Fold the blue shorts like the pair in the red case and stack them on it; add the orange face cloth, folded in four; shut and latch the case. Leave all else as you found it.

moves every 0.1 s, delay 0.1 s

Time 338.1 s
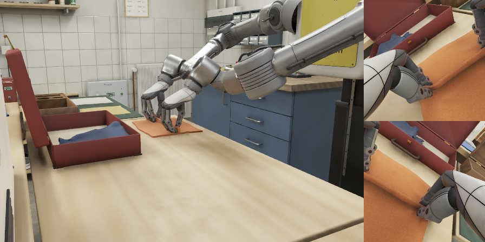C513 R473573569504599491414499449002t517539635i521556636m506557635r489552631e555492641 L491573532496599509592500538001t516464635i525447635m507445635r489449631e549519453

Rt505541479 Lt506458479
R501502501t505540479 Lt506459479i492523488
Rt505540479 L501502500t505459479
Rt505540479m499488494 Lt505459479
Rt505540479 Lt506459479
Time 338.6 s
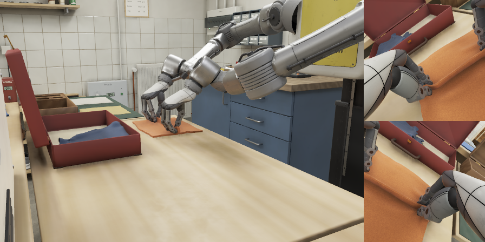C513 R473573570504599491414499449001t517540635i526555636m506558635r489552631e555492641 L492573532496599509592500539000t516462635i526447636m509445635r489449631e549519453

Rt505540479 Lt506459479
Rt505540479 Lt506459479
Rt505540479 Lt506459479
Rt505540479 Lt506459479
Rt505540479 Lt506459479
Rt505540479 Lt506459479
R501503501t505540479 Lt506459479
Rt505540479 Lt506459479
R501502501t505540479 Lt506459479
Rt505540479 Lt506459479
Rt505540479 Lt506459479
Rt505540479 Lt506459479
Rt505540479 Lt506459479
Rt505540479 Lt506459479
Rt505540479 Lt506459479
Rt505540479 Lt506459479
Rt505540479 Lt506459479
Rt505540479 Lt506459479
Rt505540479 Lt506459479
R502501501t505540479 L501500499t506459479
R502496501t505540479 L501495499500500501500t506459479e496492498
R502489500500500501500t505540479 L501488499t506459479e490481498
R502480499499500502500t505540479 L501479499499500502500t506459479e488474498
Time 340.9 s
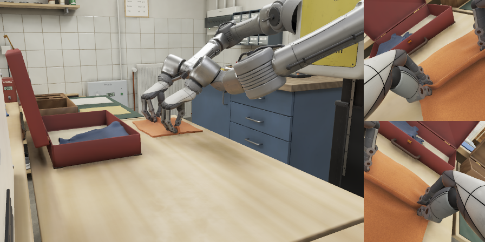C513 R473573570504599491414499449000t517540634i526555636m505558635r489552631e555491641 L491572532495599509592501539000t516462635i526446636m509445635r489449631e548518452

R502473499499500502500t505540479 L502473499499500502500t506459479e487470498
R502469499499500502500t505540479 L502469498499500502500t506459479m496512494e486463499
R501468498499500502500t505540479 L501468497499500502500t506459479e486458499
R501469496499500502500t505540479 L501469496499500502500t506459479e488459499
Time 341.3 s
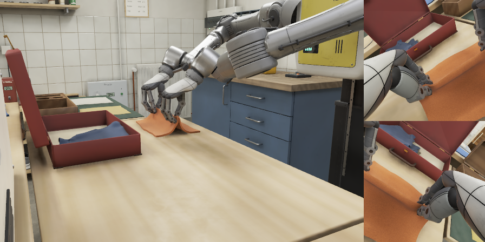C513 R473562570502599489414496449000t517540634i526555636m505558635r489552631e556482642 L491562531492599508592504539000t517462635i526446636m508445635r489449631e542505451

R502472493498500502500t505540479 L502472494499500502500t506459479e491465496
R504475490498500503500t505540479 L503474490498500503500t506459479e493466493
R505478486499500503500t505540479 L505478486498500503500t506459479e494467492
R506482482498500504500t505540479 L506482482498500503500t505459479e495468491
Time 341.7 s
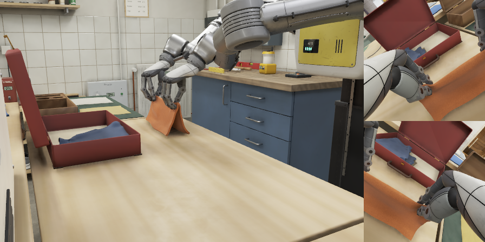C513 R473551567498599487414492450000t517540634i526555636m505558635r489552631e557473643 L491550529488599506592509539000t517461635i526446636m504446635r489449631e538488448

R507485479498500505500t505540479 L507486479497500504500t505459479e497476488
R509489476498500505500t505540479 L508489476497500505500t505459480
R510492472497499505500t505540479 L509493472497500504500t505459480
R510495470497499505500t505540479 L510495469498500504500t505459480
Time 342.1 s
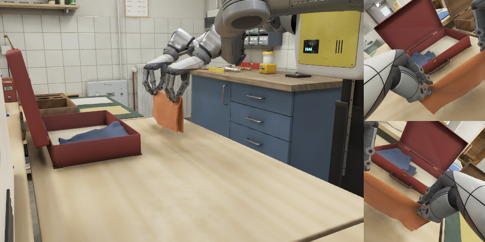C513 R475544558491598485415485450000t517540634i526555636m505558635r489552631e559479643 L494544520481598503591516538000t517461635i527446636m504446635r489449631e537478441

R510496469497500505500t505540479 L510496469498500505500t505460480e501495478
R510496469498500505500t505540479 L510497469497500505500t505460480e502492478
R511496469498500505500t505539479 L511496469497500504500t505460480
R511496469497499505500t505539479 L511496469497499504500t505460480
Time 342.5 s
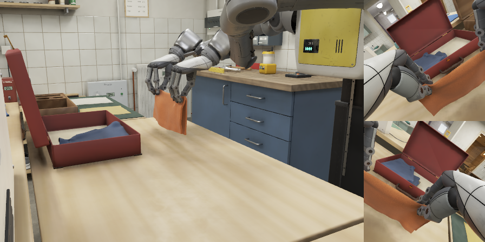C513 R479542545484597481416477451000t517541634i526555636m505558635r489552631e557495641 L497542507474597500590524537000t517461635i527445636m504445635r489449631e537476430

R510496469497499505500t505539480 L510496469497499504500t505460480
R510496469497500505500t505539480 L510497469497500504500t505460480e504494479
R510497468497500505500t505539480 L510498469497500505500t505460480
R510498468498500504500t505539480 L510498469497500505500t505460480
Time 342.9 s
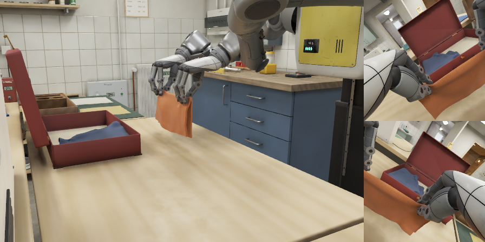C513 R483541531477595477418468452000t517541634i526555636m505559635r489552631e554511634 L501540493468595496588531536000t517460635i527445636m504445635r489449631e539474420

R509498468498500504500t505539480 L509499468498500504500t505460479e506496476
R509498468498499504500t505539480 L508499468498500503500t505460479e507494476
R509498469498499504500t505539480 L509499469497499504500t505460479e507496479
R509499469498500504500t505539480e488528471 L509499469497499504500t505460480e509497478
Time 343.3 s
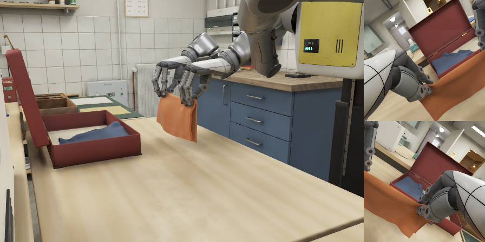C513 R486540517471592474421462452000t517541634i526555636m505559635r489552631e549526624 L504540479461592494585538535000t517460635i527445636m504445635r489449631e542472410

R508500469498500504500t505539480e491527469 L508500468498500504500t505460480e510497476
R508498468498500504500t505539480e493525468 L508500468498500504500t505460479e512501473
R509500468498500504500t505539480e493525467 L509501468498500504500t505460479e514506472
R509500468498500505500t505539480e493523467 L509500468498500504500t505460479e514502474
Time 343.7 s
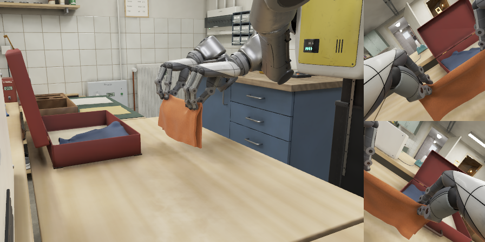C513 R489540504466590471423456454000t517541634i526556636m505559636r489552631e545538610 L508540466456589490583545534000t517460635i527445636m504445635r489449631e547471399

R509500468498499504500t505539480 L508500468498500504500t505460479e515498475
R508499468498499504500t505539480 L508499469498499504500t505460479e515498477
R508499469498500504500t505539480 L508500469498499504500t505460480e515497477
R507500469498500504500t505539480 L506500469497500504500t505460480e518500476
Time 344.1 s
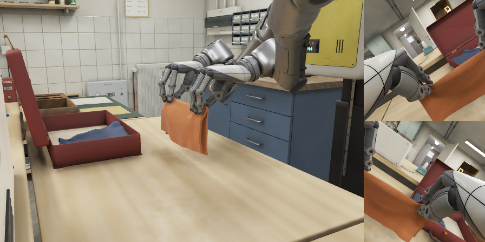C513 R492540490461586468426450455000t517541634i526556636m505559636r489552631e542547596 L511540452450586488580551533000t517460634i527445636m504445635r489449631e553471388

R504500470498500504500t505539480e495510482 L504500470497500504500t505460479e523508471
R500501471498500504500t505539480e498511472 L501501471498500504500t505460479e523509473
R497500472498500505500t505539480e501512471 L497501472498500504500t505460479e523507475
R493502473497499505500t505539480e499509475 L492502473498500505500t505461479e522509478
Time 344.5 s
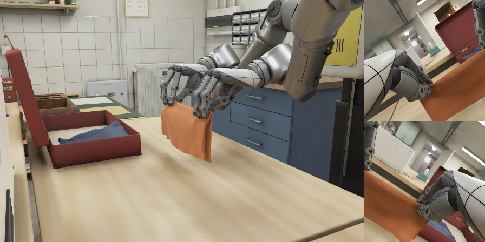C513 R493540477455583466429444457000t517542634i526556636m505559636r489552631e541553583 L512540439446582485577556531000t517460634i527445636m504445635r489449631e562473377

R489501475497499505500t505539480e496504480 L488501474498500506500t505461479
R485502477497500505500t505539480m501487494e496502482 L485502476497500506500t505461479e515504487
R481502478496500506500t505539480e495501483 L482503478497500505500t505461480e516511487
R479502479497500506500t505539480m500486493 L480503478497500505500t505461480
